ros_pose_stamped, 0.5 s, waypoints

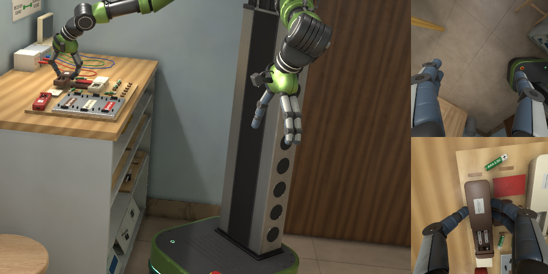R 435 -491 851, -12 -15 -98, -77 64 0, 35, tips 0 -26 145, 12 26 146, -12 27 147. L 440 591 986, 10 7 -99, -16 -98 -9, 126, tips 0 75 145, 12 -74 147, -12 -74 147. Base. Camera 1400 1517 1413, -60 -73 -33, -79 61 10
right_pose: {position: {x: 0.4353, y: -0.4912, z: 0.8508}, orientation: {x: 0.423, y: -0.901, z: 0.042, w: 0.086}}
right_gripper: {position: 0.0355}
right_thumb: {thumb_x: 0.0000, thumb_y: -0.0262, thumb_z: 0.1447}
right_index: {index_x: 0.0115, index_y: 0.0262, index_z: 0.1464}
right_middle: {middle_x: -0.0115, middle_y: 0.0266, middle_z: 0.1466}
left_pose: {position: {x: 0.4397, y: 0.5911, z: 0.9861}, orientation: {x: -0.995, y: 0.082, z: -0.047, w: 0.040}}
left_gripper: {position: 0.1261}
left_thumb: {thumb_x: 0.0000, thumb_y: 0.0752, thumb_z: 0.1454}
left_index: {index_x: 0.0115, index_y: -0.0741, index_z: 0.1465}
left_middle: {middle_x: -0.0115, middle_y: -0.0741, middle_z: 0.1465}
base: {forward: 0.0000, left: 0.0000, turn_left: 0.000}

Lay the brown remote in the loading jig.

right_pose: {position: {x: 0.4934, y: -0.3282, z: 0.8831}, orientation: {x: 0.414, y: -0.904, z: 0.036, w: 0.095}}
right_gripper: {position: 0.0205}
right_thumb: {thumb_x: 0.0000, thumb_y: -0.0104, thumb_z: 0.1399}
right_index: {index_x: 0.0115, index_y: 0.0123, index_z: 0.1424}
right_middle: {middle_x: -0.0115, middle_y: 0.0126, middle_z: 0.1426}
left_pose: {position: {x: 0.4395, y: 0.5915, z: 0.9859}, orientation: {x: -0.995, y: 0.082, z: -0.047, w: 0.040}}
base: {forward: -0.0001, left: 0.0000, turn_left: 0.000}
